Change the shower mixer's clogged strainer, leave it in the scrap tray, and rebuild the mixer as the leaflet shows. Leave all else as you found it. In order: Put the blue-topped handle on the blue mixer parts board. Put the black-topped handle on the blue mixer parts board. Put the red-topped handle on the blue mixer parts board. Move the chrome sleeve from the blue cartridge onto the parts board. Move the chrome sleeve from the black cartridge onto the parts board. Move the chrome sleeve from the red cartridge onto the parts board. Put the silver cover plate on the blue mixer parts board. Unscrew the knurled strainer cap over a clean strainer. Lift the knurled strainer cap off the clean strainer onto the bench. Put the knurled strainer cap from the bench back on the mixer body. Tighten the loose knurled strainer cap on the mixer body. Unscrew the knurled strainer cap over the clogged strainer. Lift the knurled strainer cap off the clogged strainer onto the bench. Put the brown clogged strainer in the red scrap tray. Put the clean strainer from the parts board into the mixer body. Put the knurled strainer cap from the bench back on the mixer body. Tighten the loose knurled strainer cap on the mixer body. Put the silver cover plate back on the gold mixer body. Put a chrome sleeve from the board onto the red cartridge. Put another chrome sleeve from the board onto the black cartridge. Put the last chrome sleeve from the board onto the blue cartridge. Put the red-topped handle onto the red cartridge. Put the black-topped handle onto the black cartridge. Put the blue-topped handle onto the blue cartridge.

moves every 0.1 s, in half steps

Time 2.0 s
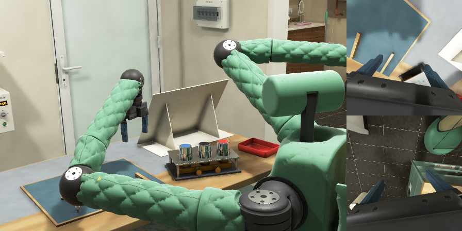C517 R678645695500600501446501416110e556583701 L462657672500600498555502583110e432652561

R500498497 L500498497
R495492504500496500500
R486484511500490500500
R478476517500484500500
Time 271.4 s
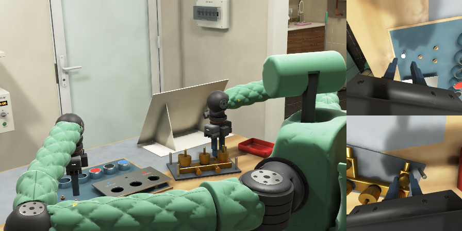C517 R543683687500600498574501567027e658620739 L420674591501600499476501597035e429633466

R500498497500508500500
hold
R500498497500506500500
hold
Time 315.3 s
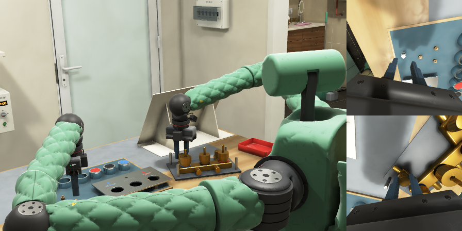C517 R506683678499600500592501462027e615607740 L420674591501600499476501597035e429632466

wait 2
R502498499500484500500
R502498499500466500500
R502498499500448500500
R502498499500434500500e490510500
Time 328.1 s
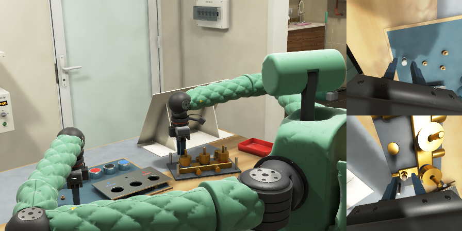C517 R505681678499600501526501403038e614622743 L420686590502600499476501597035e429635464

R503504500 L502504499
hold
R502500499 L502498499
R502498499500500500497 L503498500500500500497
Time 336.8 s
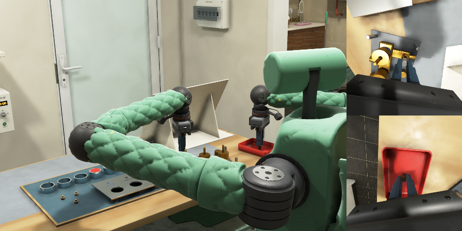C517 R588686719500600502454501411013e714648711 L506676679502600499476502597013e439623572

hold
hold
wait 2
R500496497
R498494497
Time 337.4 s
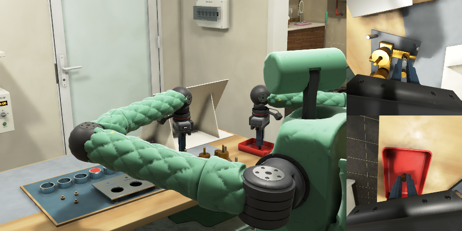C517 R588686719500600502454501411013e714648711 L506676679502600499476501597013e439623572

hold
R500496497
hold
hold
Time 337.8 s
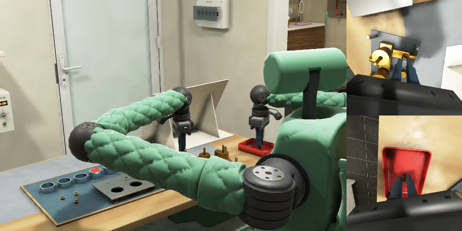C517 R588686719500600502454501411013e714648711 L506676679502600499476501597013e439623572

R500498497
R500500497
R500502497
R499502498
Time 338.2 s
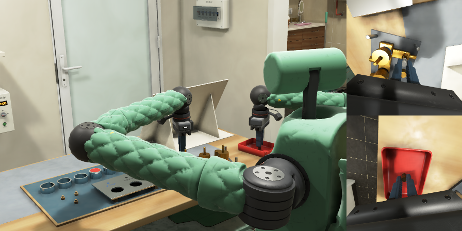C517 R588687719500600502454501411013e714648711 L506676679502600499476501597013e439623572

R499504498
R502504499
R502504499
R500496497
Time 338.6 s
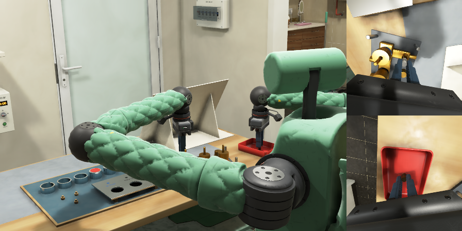C517 R588688719500600502454501411013e714648711 L506676679502600499476501597013e439623572

hold
hold
hold
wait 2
R500496497500500500524
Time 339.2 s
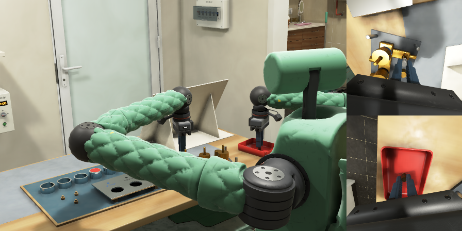C517 R588688719500600502454501411013e714647711 L506676679502600499476501597013e439623572

hold
hold
hold
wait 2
R502496499
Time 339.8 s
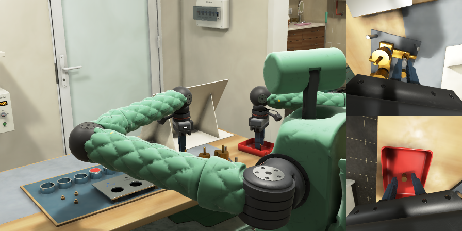C517 R588687719500600502454501411037e714647711 L506676679502600499476501597013e439623572

R502486499 L499498498
R502474499 L498500497
R499460498 L496502498
R499450496 L496504498
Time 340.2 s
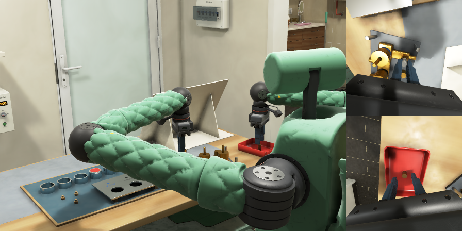C517 R588682719500600502454501411037e713647711 L505677679502600499476501597013e438624572

R499444496 L498504497
R502442496 L499502496
R500444497
R500448497
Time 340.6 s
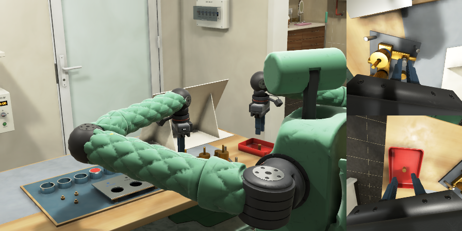C517 R588671719499600502454501411037e711646713 L505678679502600499476501597013e438624571

R500458497
R502468499
R502482499
hold
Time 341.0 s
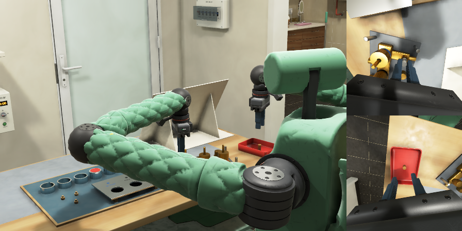C517 R588666719500600502454501411037e710645714 L505678679502600499476501597013e438624571

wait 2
L502498499
hold
L502500499
hold
L500500497
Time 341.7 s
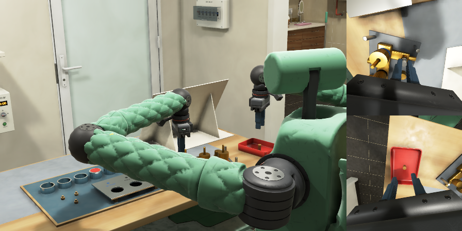C517 R588666719500600502454501411037e710645714 L505678679502600499476502597013e438624572

L500500497
L500504497
L500506497
L500506497
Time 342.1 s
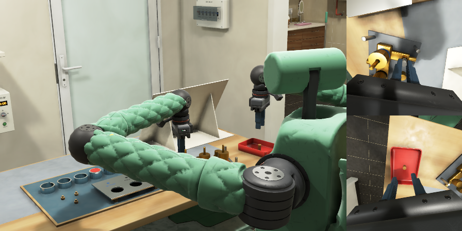C517 R588666719500600502454501411037e710645714 L505679679502600499476501597013e438625572

L500504497
L500504497
L500504497
L502504496
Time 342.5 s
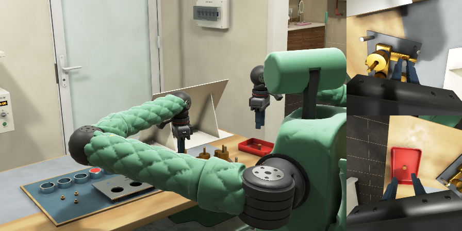C517 R588666719500600502454501411037e710645714 L505681679502600499476501597013e438626572

L502502496
L502502496
L500500497
L500502497
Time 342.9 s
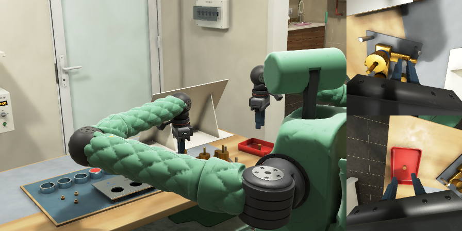C517 R588666719500600502454501411037e710645714 L505682679502600499476501597013e438627572

hold
L500496497
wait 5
L500498497500500500525
hold
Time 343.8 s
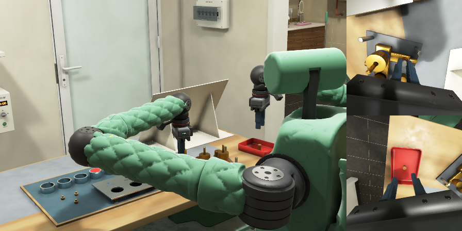C517 R588666719500600502454501411037e710645714 L505682679502600499476502597013e438627572

hold
hold
L502496499
L502486496
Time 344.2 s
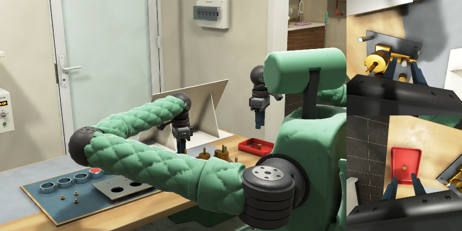C517 R588666719500600502454501411037e710645714 L505682679502600499476502597038e438627572

L502474496
L502460496
L500450497
L499440496
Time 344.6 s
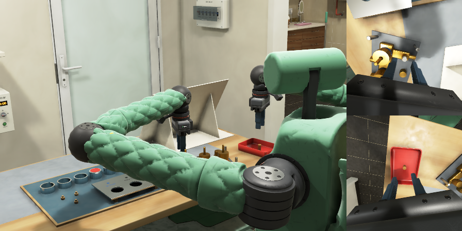C517 R588666719500600502454501411037e710645714 L505674679502600499476502597038e438623572

L494436492
L480442480
L463454465
L448472452500496500500e477490450
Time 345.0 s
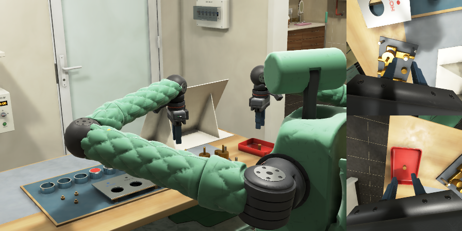C517 R588666719500600501454501411037e710645714 L500663674502600499476501597038e437618567

L441488442500492500500
L437496440500490500500
L433498436500488500500
R492498493 L433498436500488500500
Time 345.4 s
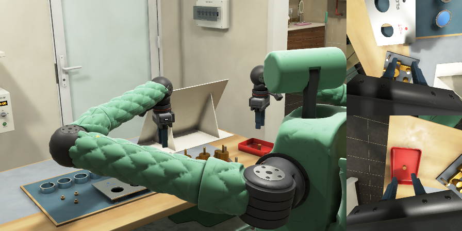C517 R588666719500600502454501411037e710644714 L486663662502600499468501595038e430619552

R480498487 L432498431500488500500e476506423
R467496480 L431498430500488500500
R458494474 L430496428500488500500
R447496470500492500500 L430498428498488501500
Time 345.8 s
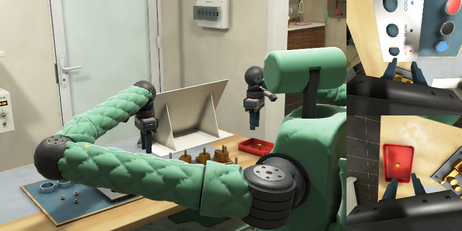C517 R580666715500600502454501411037e704642718 L472663647502600500460501592038e425620533

R440498468500484500500 L429498431498488501500
R433498466500478500500 L429498431500488500500
R428498462500474500500 L430498432500488500500e493508422
R424496460500472500500 L434496434500490500500
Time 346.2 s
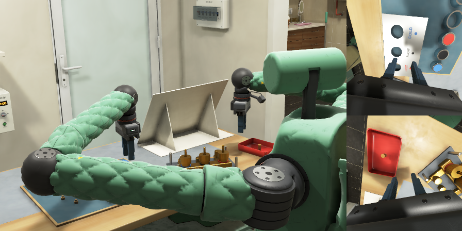C517 R566666708500600502470501405037e690636727 L457663634502600500453501588038e423621515

R421498460501472502500 L439496436500490500500
R420498458500470503500e403464541 L441496439500490500500
R418498455500470500500 L443500443498490501500
R418496455500470500500e393464534 L448498449498492501500
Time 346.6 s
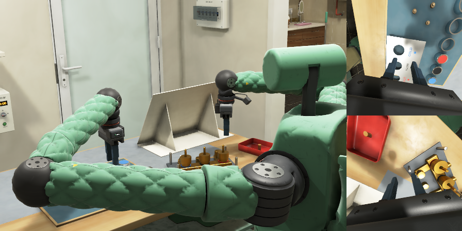C517 R549666699500600502491501400037e671629736 L445663622502600499447501585038e423621500

R416498456500470500500 L452504454500492500500
R414492457500470503500 L457496460500492500500e504510462
R415494455498470501500 L461492462500494500500
R428512459500472500500 L474504469500496500500
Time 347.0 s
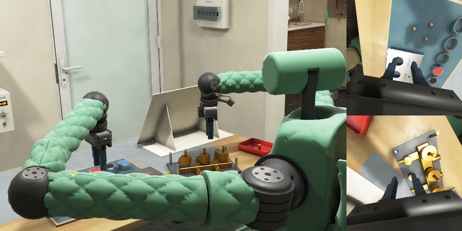C517 R531666691499600501512501401037e650624741 L435664614502600499443502582038e424623490

R435526464500472500500 L483512478500496500500
R455542477501480502500 L494510489
R472556483501486502500e459512506
R490558490
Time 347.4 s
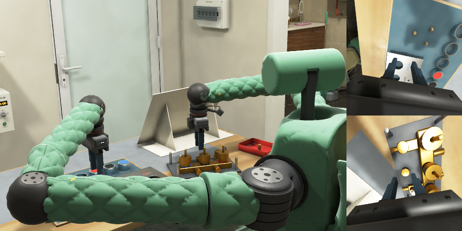C517 R523677686499600501526501403037e637624743 L434666612502600499442502581038e424625487

R498552494
R500544497 L500496497
R500534497
R500520497
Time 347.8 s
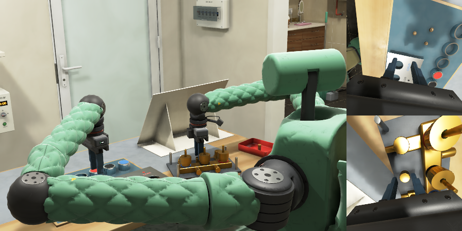C517 R522686686499600501526501403037e636628743 L434666612502600499442502581038e424625487

hold
hold
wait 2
R500502497
R499508496
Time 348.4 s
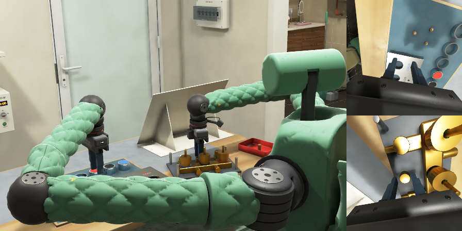C517 R522686686499600501526502403037e636628744 L434666612502600499442502581038e424625487

R502512496
R502512496
R502510496
R500506497
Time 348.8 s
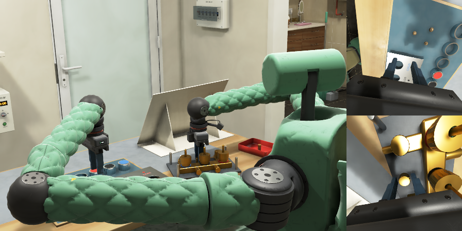C517 R522689686499600501526502403037e635630744 L434666612502600499442502581038e424625487

hold
hold
R500496497500500500463
hold
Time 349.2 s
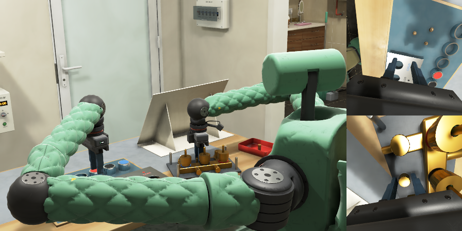C517 R522690686499600501526501403033e635630744 L434666612502600499442502581038e424625487

hold
hold
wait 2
R500486497
R500472497e493488500
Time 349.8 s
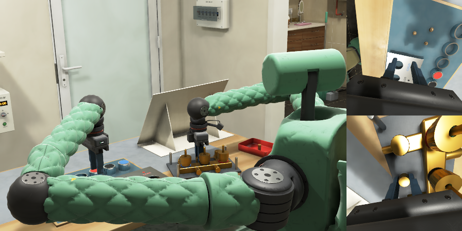C517 R522689686499600501526501403027e635630744 L434666612502600499442502581038e424625487

R500460497500502500500
R499452496
R495446494500502500500
R487442493500502500500
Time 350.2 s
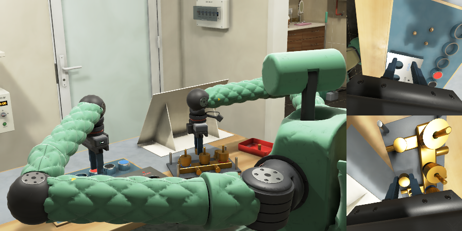C517 R522679685499600501524501403027e635626743 L434665612502600499442502581038e424625487

R471454485500504500500
R456470478e436478501
R446484476500502500500
R446492479500504500500
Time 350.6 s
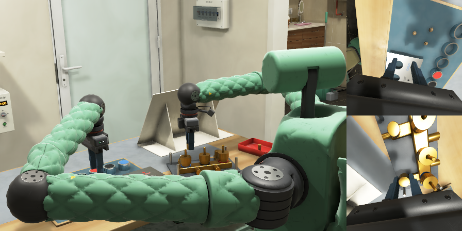C517 R512674681499600501522501402027e625621743 L434665612502600499442502581038e424624487

R453502478
R461506482
R477514487501502502500
R491518494
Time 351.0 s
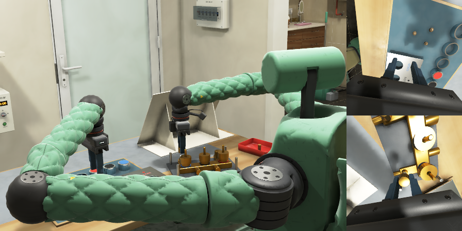C517 R505676679499600501520501402027e615621743 L434666612502600499442502581038e424624487

R500512497
hold
R502498499
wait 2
R500498497
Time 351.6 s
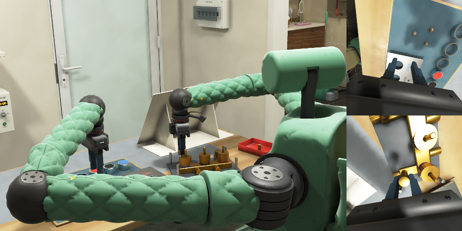C517 R505678679499600501520502402027e615622743 L434666612502600499442502581038e424624487

R500500497
R500504497e490500497
R500506497
R499506498
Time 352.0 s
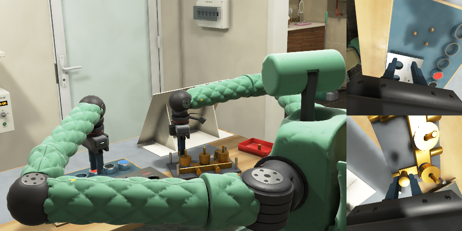C517 R505679678499600501520502402027e615622743 L434666612502600499442502581038e424626487

R499506498
R502508499
R503506498
R502504499
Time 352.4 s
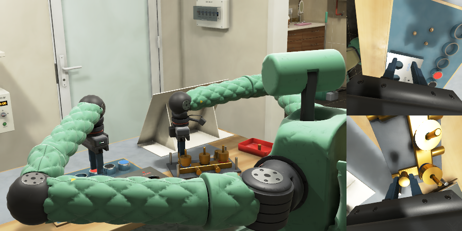C517 R505681678499600501520502402027e614623743 L434666612502600499442502581038e424625487

R502504499
R502504499
R500502497
R502496499
hold
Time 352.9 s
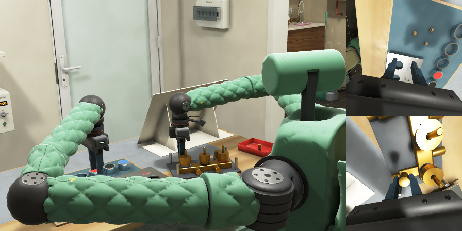C517 R505682679499600501520502402027e614623743 L434666612502600499442502581038e424625487

hold
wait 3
R502498496
hold
R502496496
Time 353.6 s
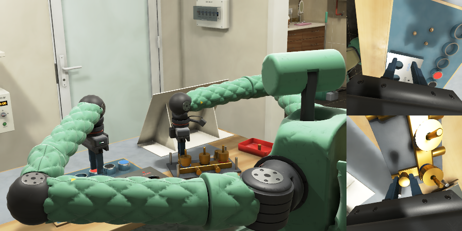C517 R505682678499600501520502402027e615624743 L434666612502600499442502581038e424625487

hold
R503496498
R502498499
R502500499
R500502497
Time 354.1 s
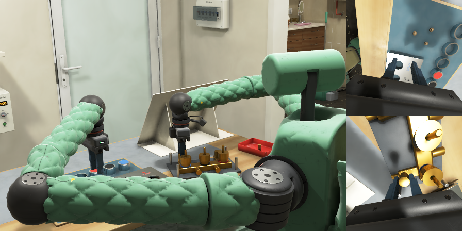C517 R505682678499600501520502402027e615624743 L434666612502600499442502581038e424625487

R500502497
R500500497
R500500497
hold
